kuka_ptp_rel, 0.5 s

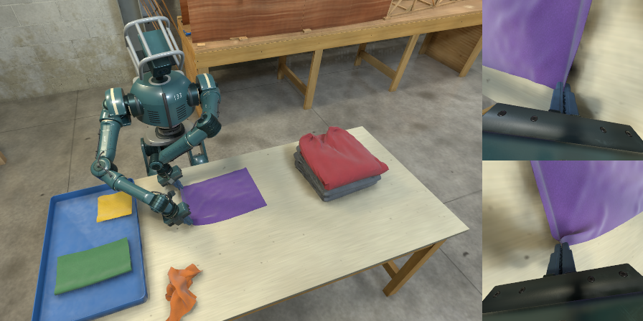R joints 67 19 -77 65 -89 67 -142, 548 -19 829, -3 47 -88, 0 88 47, 2. L joints 96 -12 -123 94 -83 78 101, 327 -21 824, 5 37 -93, 0 -93 -37, 2. Torso joints 386. Base. Camera 1320 -39 1938, -68 23 -70, 32 95 0

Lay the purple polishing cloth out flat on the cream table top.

R: PTP_REL {A1 -0.13, A2 0.97, A3 -0.26, A4 1.82, A5 -1.23, A6 -1.33, A7 1.75}
R: GRIP(22.4)
L: PTP_REL {A1 -0.03, A2 -0.04, A3 0.01, A4 0.00, A5 -0.01, A6 0.01, A7 0.05}
L: GRIP(0.3)
